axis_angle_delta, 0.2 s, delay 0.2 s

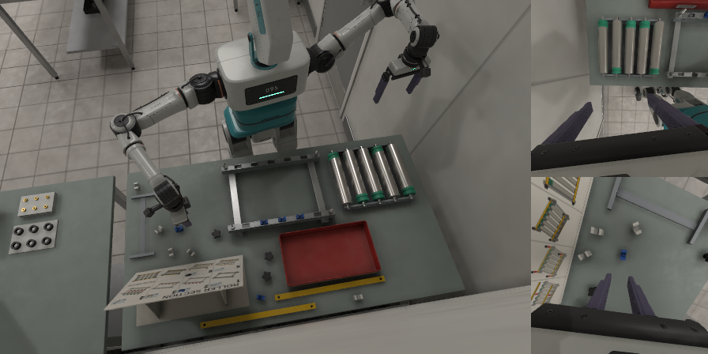R 432 -449 955, 0 1 -100, -100 -5 0, 38. L 303 428 1196, 0 0 -100, 0 -100 0, 128. Base. Camera 900 -272 2127, -41 13 -90, 32 95 -1

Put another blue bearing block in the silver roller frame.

right position: -0.1 -5.2 -3.3; rotation: -0.22 0.03 0.98 2.3; gripper: 4.1
left position: 0.0 0.0 0.0
base: 0.0 0.0 0.0
